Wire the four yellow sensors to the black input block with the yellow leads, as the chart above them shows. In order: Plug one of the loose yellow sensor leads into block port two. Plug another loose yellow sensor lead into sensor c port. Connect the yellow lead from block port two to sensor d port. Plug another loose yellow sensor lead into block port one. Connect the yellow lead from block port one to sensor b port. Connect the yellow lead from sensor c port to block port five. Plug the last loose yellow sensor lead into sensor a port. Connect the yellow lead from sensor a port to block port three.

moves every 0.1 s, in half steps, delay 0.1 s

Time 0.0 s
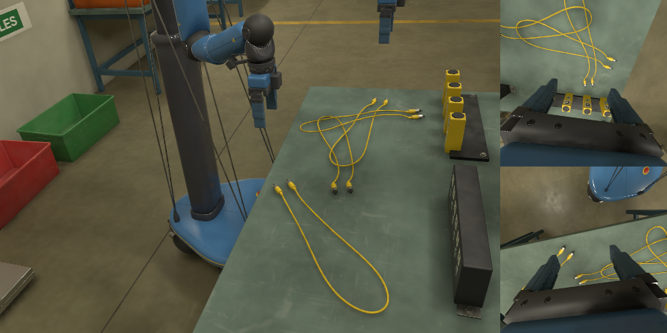C533 R501635518500600500533500594094e455601578 L592608575500600500533500594094e538569631

hold
B501498499
B505493495
L499500498 B509486491
B514478487
B518471483
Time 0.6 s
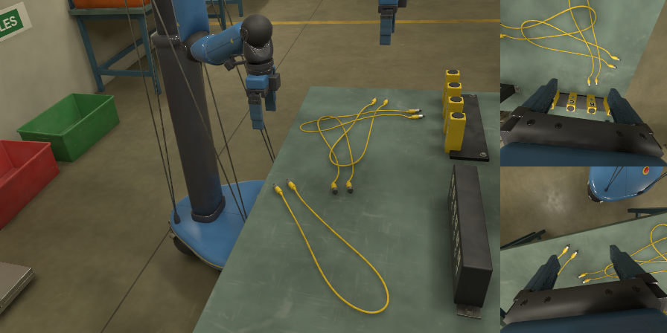C533 R500634513500600499535500594094e455601574 L592608568500600500535500594094e539569626

B522466479
B525461475
B527456472
B529452470
B531449469
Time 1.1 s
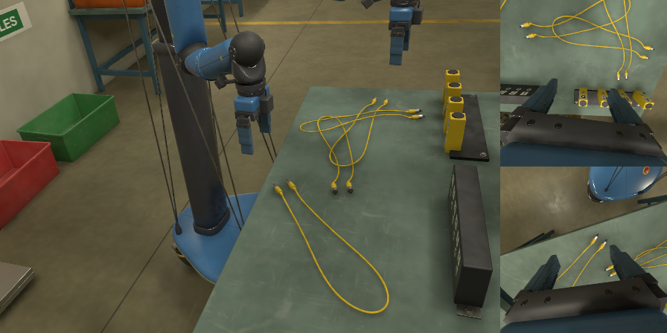C533 R494635483500600500543500590094e454601551 L590608530500600500543500590094e542569595

B533446467
B533446467
B533446467
B532447467
B531449468
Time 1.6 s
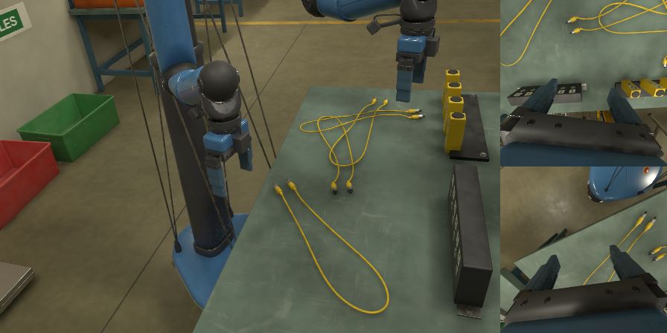C533 R480635444500600500554500584094e450601517 L582609478500600500555500584094e543569550

B530452470
B527456472
B524460475
B522465479
B518472483
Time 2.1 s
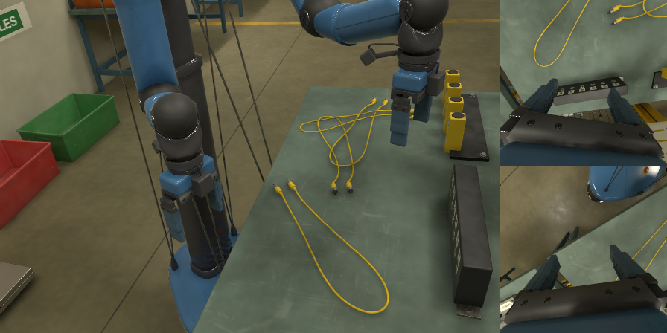C533 R464635414500600500563500577094e442601489 L569609436500600500563500577094e538569510

B514479486
B510485490
B505492495
hold
hold
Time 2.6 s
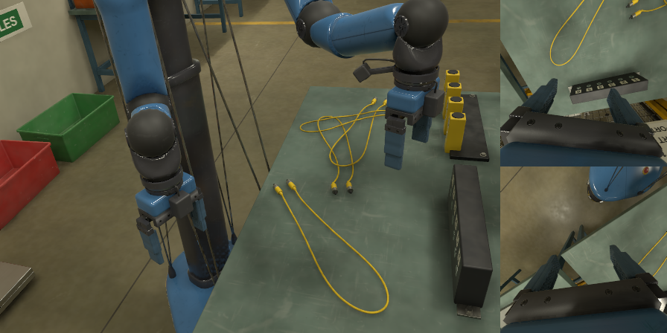C533 R458635403500600500566500575094e438601477 L563609421500600501566500575094e535569494

hold
hold
hold
hold
R500504500 L499504498
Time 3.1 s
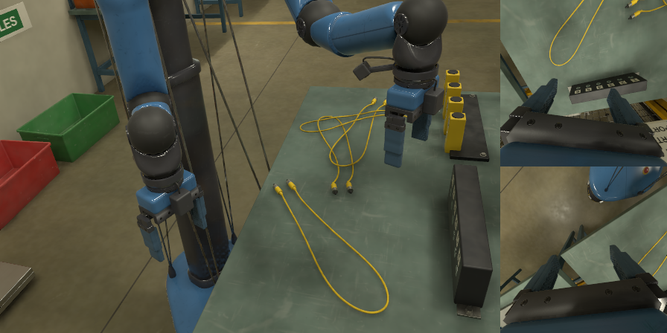C533 R458635404500600500566500575094e438601477 L564608422500600500566500575094e535569494

R501514502e500516500 L499514503e500516500
R499530503e500534500 L500530504e500534500
R500542500e500542500 L501544502e500542500
R500552500e499540503 L502552499e501542502
R500546500e499540503 L499546498e500540500
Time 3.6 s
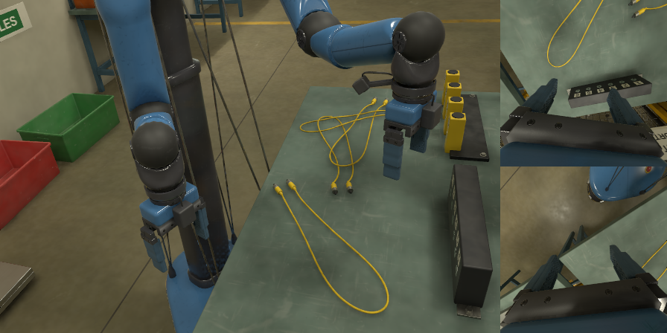C533 R458643404500600500566500575094e438607477 L564616422500600500566500575094e535575494

R500540500e500540500 L499540498e500540500
R500536500e499540498 L500536500e500540500
R500538500e500540500 L499538503e500540500
R500536500e500540500 L501538502e500540500
R500530500e501540497 L500530500e501538497
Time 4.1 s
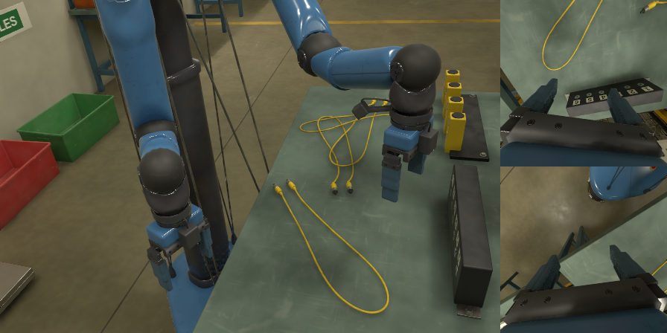C533 R458655404500600500566500575094e438618477 L564628422500600500566500575094e535586494

R500516500e500528496 L500514500e501526497
hold
hold
hold
hold
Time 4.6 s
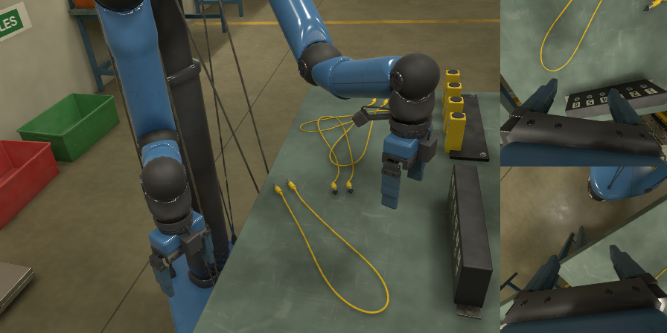C533 R458658404500600500566500575094e438624477 L564631422500600500566500575094e535592494

L494516505500498500460
R500500500 L489532514500498500460
L490544536500496500460
L499550560500494500500
L517542589497492499500
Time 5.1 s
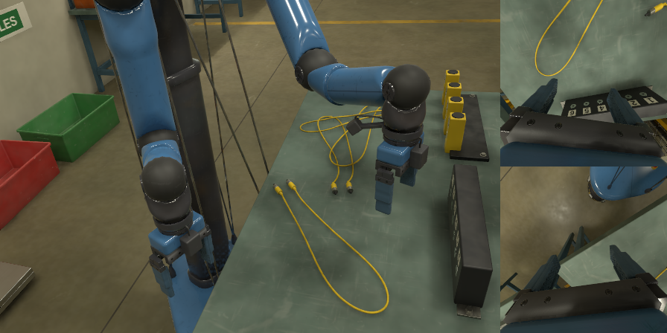C533 R458658404500600500566500575094e438624477 L562639428500600500564500577092e533597498

L535530609494488496460
L548524617494486496462
L553520619494486496500
L551516620496486495500
L548512619496484495500
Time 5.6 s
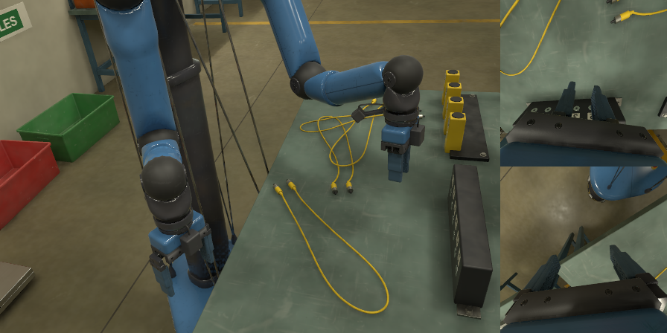C533 R458658404500600500566500575094e438624477 L575647462504600494554503584032e530616528

L548512617498482496500
L548512617501482497500
L549512616502482499500
L550512618503482501500
L548516619504482500500
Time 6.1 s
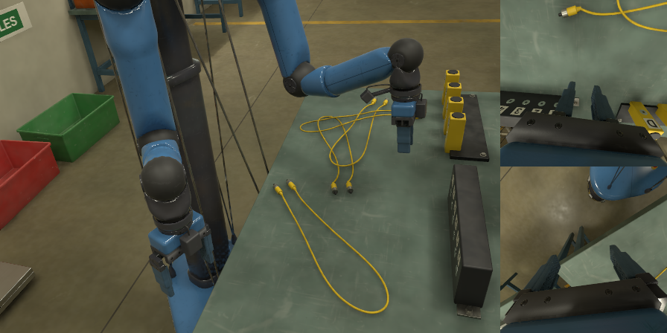C533 R458658404500600500566500575094e438624477 L587649491506600493540504591032e527620542

L548520621505482502500
L550520622505482502500
L551518624505482502500
L551516624504482505500
L551516624505482506500
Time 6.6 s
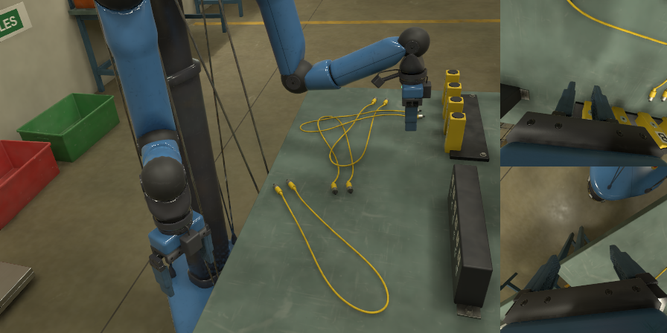C533 R458658404500600500566500575094e438624477 L600655525505600497524501597032e526622552

L550516622504484505500
L550516622503486503500
L549516620503488503500
L547516615502490504500
L538520597501492502500
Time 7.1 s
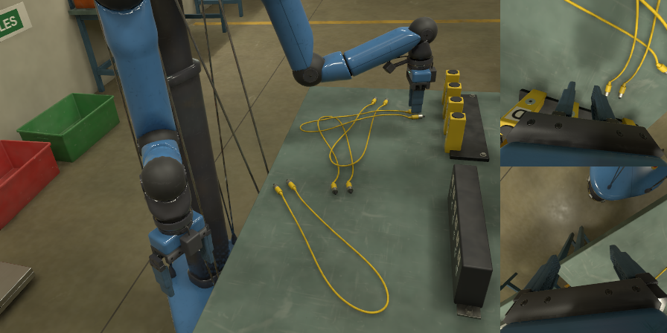C533 R458658404500600500566500575094e438624477 L614660561500600499509501600032e537619559

L530526574502494499500
L518528544502496499500
L509524520
L503514507
hold
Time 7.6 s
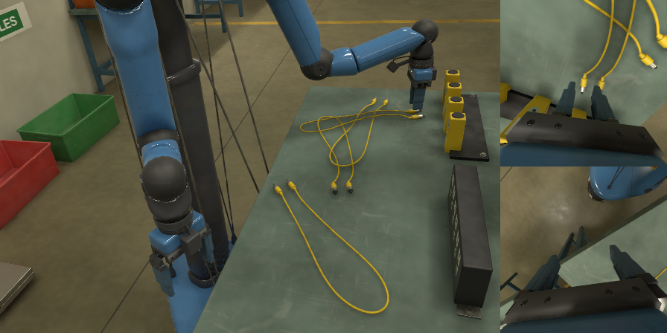C533 R458658404500600500566500575094e438624477 L619666573499600500506500600032e540618563

hold
L502510499
L503524501500498500500
L503538501500496500500
L503544501
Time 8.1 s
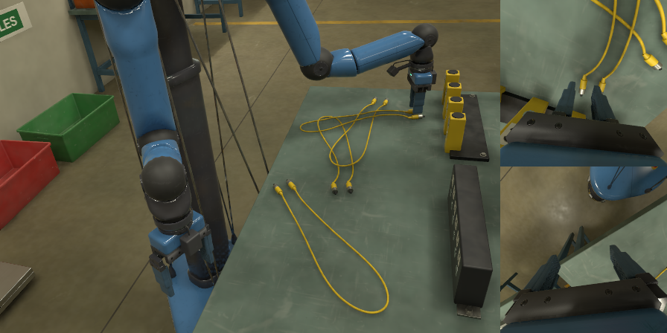C533 R458658404500600500566500575094e438624477 L619670573500600500505500600032e540618563

L500534500
L500522500
hold
L500502500
hold
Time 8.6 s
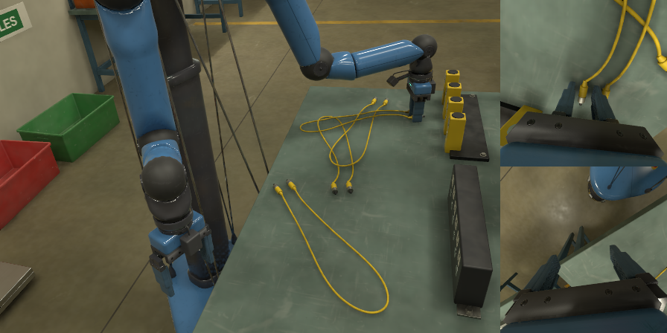C533 R458658404500600500566500575094e438624477 L619677573500600500505500600032e540618563

hold
L500500500500500500468
hold
hold
hold
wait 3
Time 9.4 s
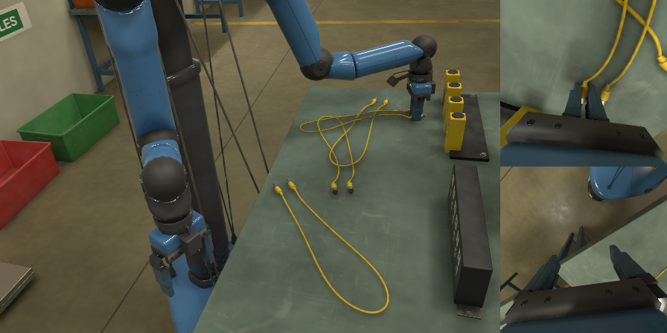C533 R458658404500600500566500575094e438624477 L619677573500600500505500600013e540618563

hold
L497490499
L497474499
L497454493
L494434483
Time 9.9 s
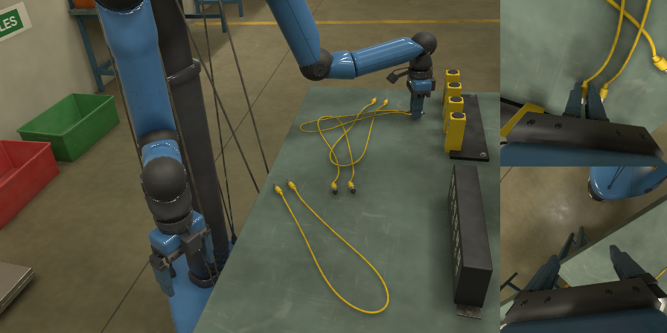C533 R458658404500600500566500575094e438624477 L619673572500600500504500600013e540618563

L487434462500502500500
L477452436500504500500
L467472410500504500500
L458488391500506500500
L455498384498508501500
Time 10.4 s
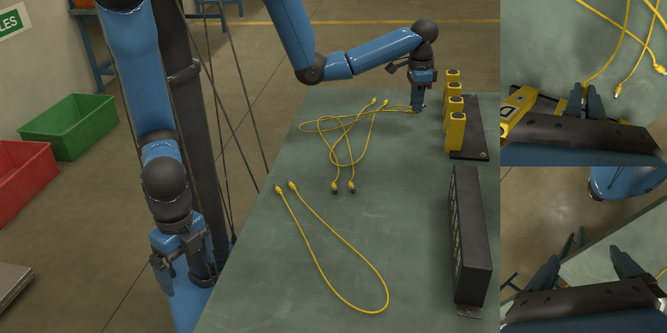C533 R458658404500600500566500575094e438624477 L613660555501600501507499600013e536620558

L453504381498508501500
L454504378498508501500
L460500375498508501500
L459498374499508503500
L457498374498508501500
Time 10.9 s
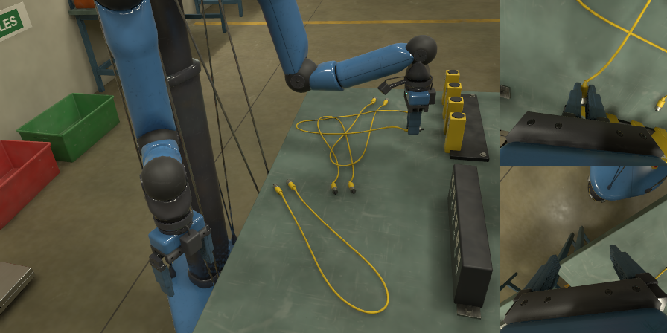C533 R458658404500600500566500575094e438624477 L599660518500600501516499599013e529621550

L458500376498510501500
L456498377498510501500
L453498376498508501500
L455498375498508501500
L457500374498508501500
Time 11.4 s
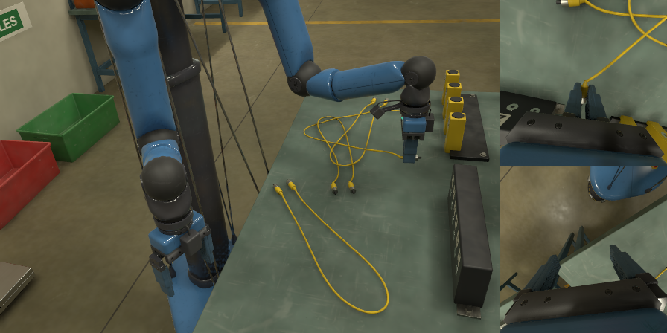C533 R458658404500600500566500575094e438624477 L588660487500600501523499597013e530620541

L461502373500506500500
L474506382500506500500
L491514396497506499500
L514522421
L540528448
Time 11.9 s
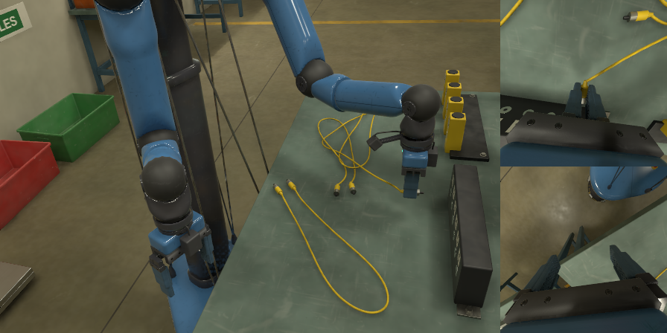C533 R458658404500600500566500575094e438624477 L581662456500600501529499596013e534612523

L550524470498502501500
L542512485
L526502494
L510498498
hold
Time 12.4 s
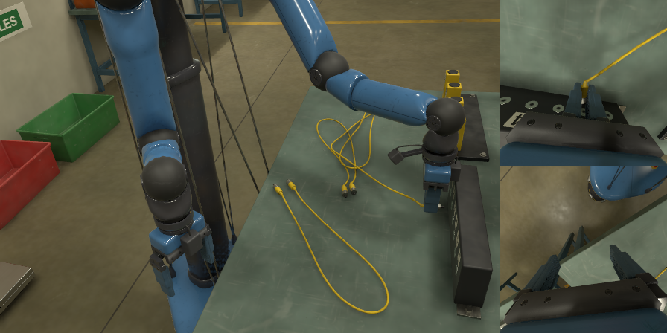C533 R458658404500600500566500575094e438624477 L590667450500600500530500595013e542605514

hold
hold
hold
hold
hold
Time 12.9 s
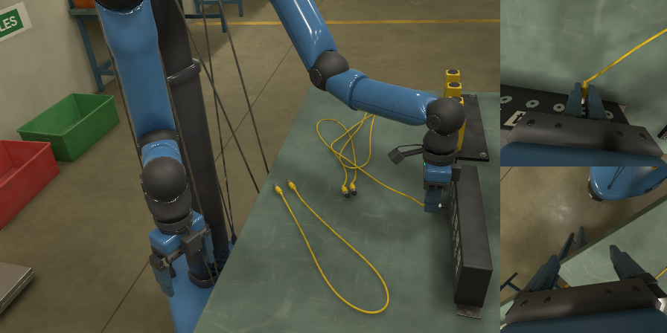C533 R458658404500600500566500575094e438624477 L590666450500600500530500595013e542605514

hold
L507500506
L516500510
L517500508
L514500502
